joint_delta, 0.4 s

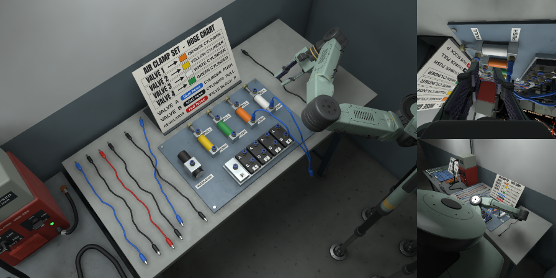R joints -56 112 85 124 -71 -112 41, 700 103 981, 37 67 -65, -93 30 -22, 26. Torso joints 620. Base. Camera 161 948 2236, 38 -31 -87, -69 -72 -5

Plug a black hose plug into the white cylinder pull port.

R525459484447545528383500 B500500500
